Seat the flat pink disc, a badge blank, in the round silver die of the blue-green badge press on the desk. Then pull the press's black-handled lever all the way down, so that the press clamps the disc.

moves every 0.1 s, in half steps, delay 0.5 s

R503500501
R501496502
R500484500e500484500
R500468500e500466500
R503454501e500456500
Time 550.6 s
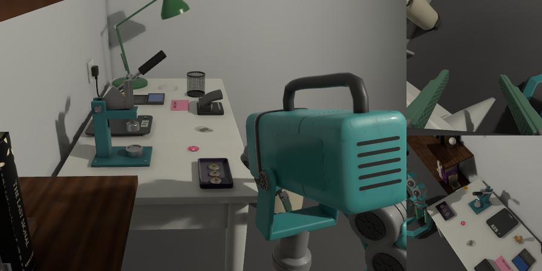C524 R554649478533581548541533415080e563583394

R503446501e500454500
R503450501e500456500
R501458502e500458500
R503460501e500458500
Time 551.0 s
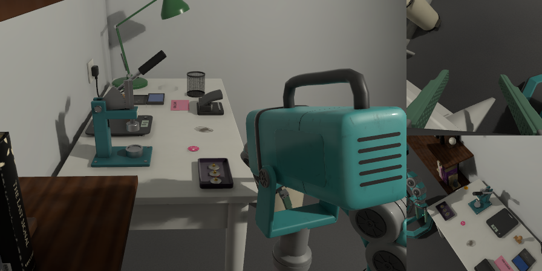C524 R554647478533581548542533415080e564582394

R502456499e500458500
R502458499e500460500
R501462502e500460500
R501466502e498460501
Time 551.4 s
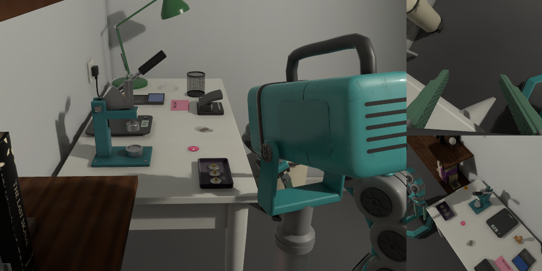C524 R554636478533581548541533415080e564572394

R503476501e497468499
hold
hold
hold
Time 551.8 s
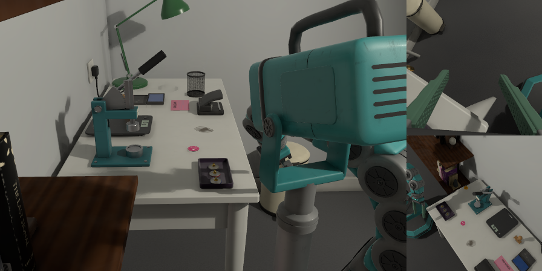C524 R554627477533581548542533415080e564563394

hold
hold
hold
Re519498514
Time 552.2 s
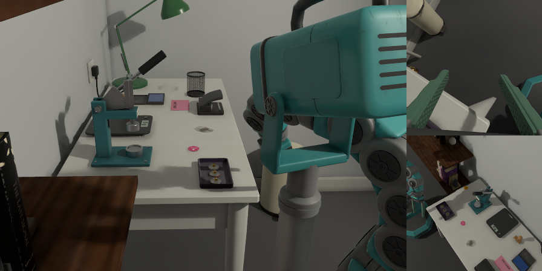C524 R554623478533581548541533415080e563557394

Re535498525
Re537498529
Re533500529
Re532502532
Re531504535
Re531506535
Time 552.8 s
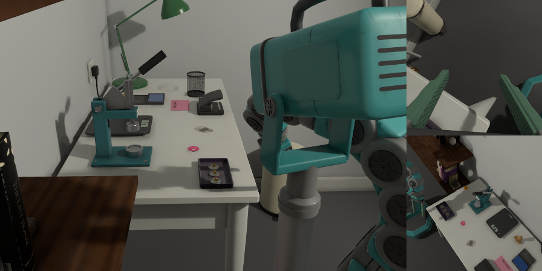C524 R554623478533581548541533415080e565557395

Re530508536
Re529510538
R500496504502500499500e521508534
R501484521508500497500e500500507
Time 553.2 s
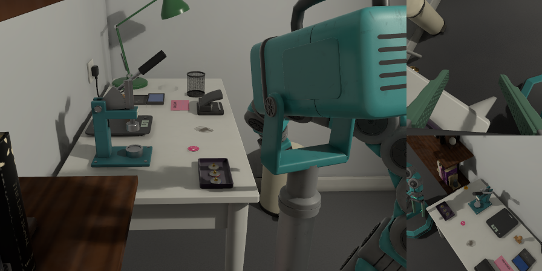C524 R554623478533581548542533415080e573557401

R501470539514498496500e485496491
R501456558523494495500
R501444573530492495500
R499436581533490493500
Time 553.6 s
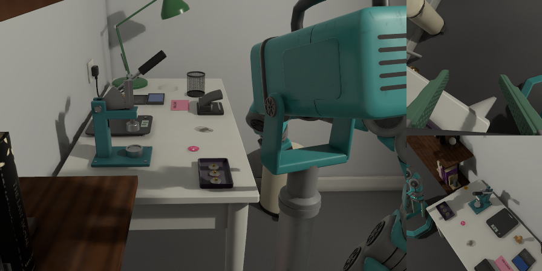C524 R554623478533581548542533415080e580559409

R499434581533490493500
R494430577535488492500
R489428573535486492500
R486428568534484490500e481500493
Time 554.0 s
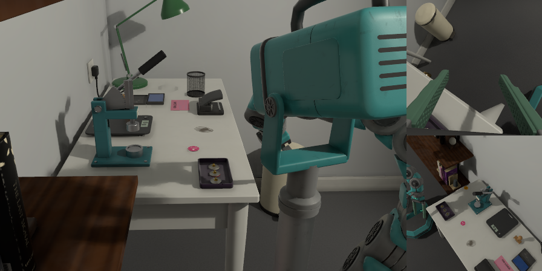C524 R554617486534575557544540420080e578558410

R484426565533484489500e482502495
R479424561533482489500
R473426555530480488500
R470430550530478488500
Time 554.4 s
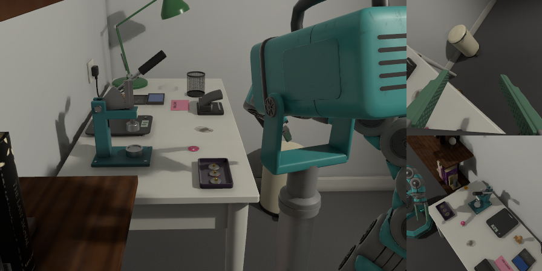C524 R553603503533558575552555435080e573558408

R467432545529476486500
R463438538526476486500
R458442534524474485500e477504498
R453450530521472484500e478504500
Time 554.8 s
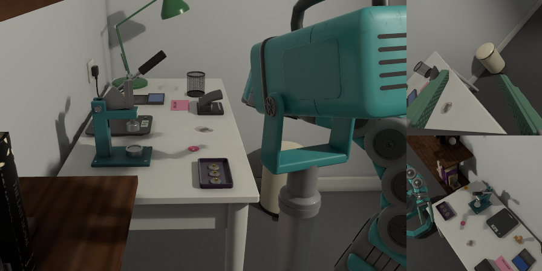C524 R549587517528536589563564455080e567558407

R449456525520472483500e473506498
R445464521519472481500e467508497
R444474516515470479500
R445486511509470477500
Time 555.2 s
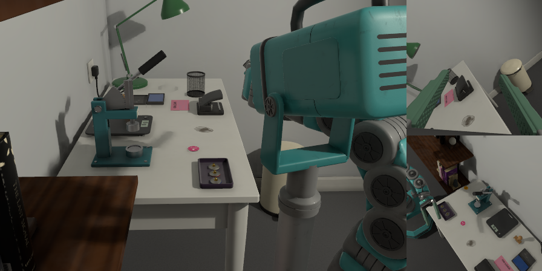C524 R541572527516515598574563478080e561558406

R445496506506470480500
R446504504505468478500
R446512501504470476500
R448520497500472478500
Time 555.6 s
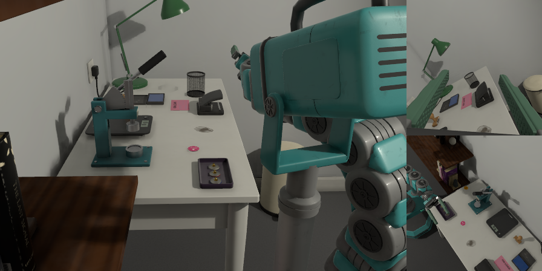C524 R530562533498499600584555502080e555559407

R454528494498472478500
R459536491497472476500
R464546488494472475500
R470552486491474475500
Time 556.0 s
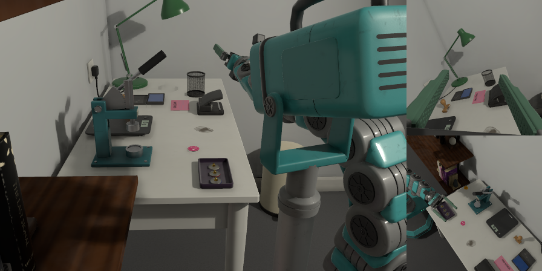C524 R517561535477495597589539523080e560559412

R476558484488476474500
R482562483487476475500
R490566480485478476500
R496570479484480475500e488496503
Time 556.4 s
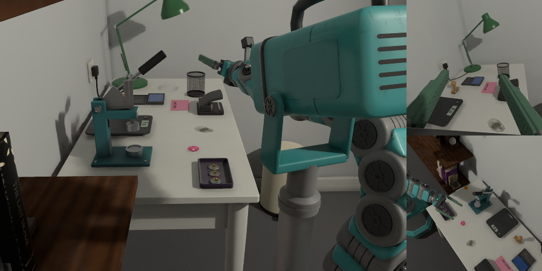C524 R507567534457502590588524541080e569560418

R499574477481480474486e477494501
R508574476479480475500
R514576474478482473500
R522578472478484473500
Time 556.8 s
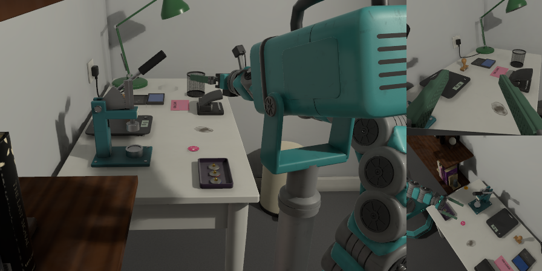C524 R501580530444517581583511555080e571561421

R526578470477484474500
R528572470478486476500e475498509
R528564473482488478500e470500509
R521548477485492484500e480502510
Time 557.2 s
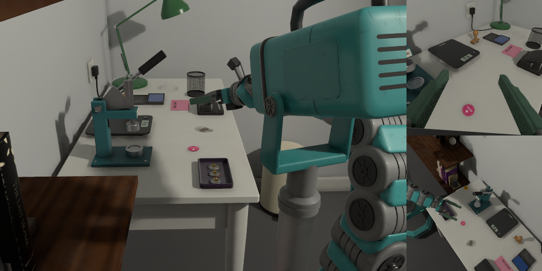C524 R500596526438538569576504565079e568560422

R515532486488494489500e488502510
R508514495
hold
hold
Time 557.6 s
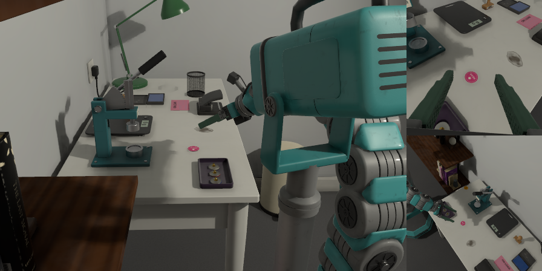C524 R505612520441559555568500573066e564559423

hold
hold
hold
R503496498
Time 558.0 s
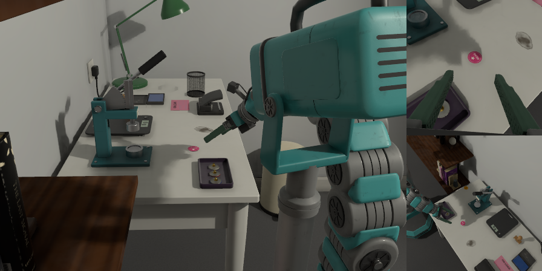C524 R509620517444568548565500576066e562560425

hold
R502498499
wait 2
R488508510500500500480
R474520523
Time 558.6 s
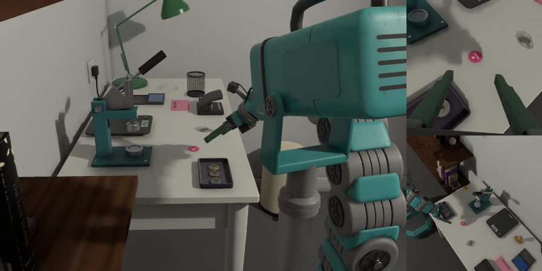C524 R509620516444568547565500576066e562560425

R461530536
R454534543500500500500
R452534544
R456534539
R469530529
R480524517
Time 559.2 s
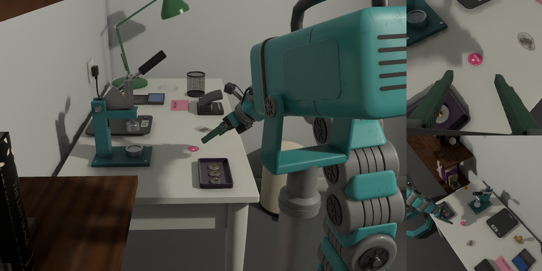C524 R506622519444568547565500576066e560561428

R489520509
R496520505
R498512501
hold
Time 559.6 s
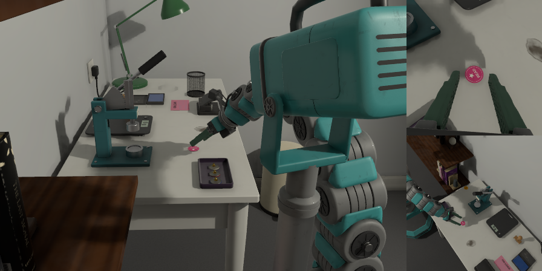C524 R495630528444569547565500576046e552565439

hold
hold
R502498499500500500480
hold
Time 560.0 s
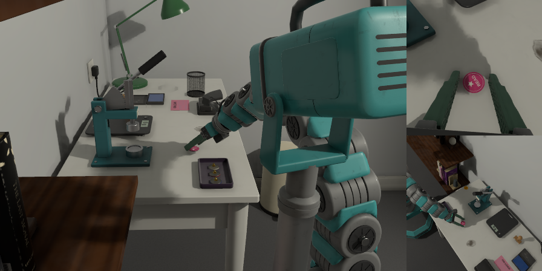C524 R492635531444568547565500576046e550567443

hold
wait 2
R502498499500500500492
R500488496
R492472491500498500500
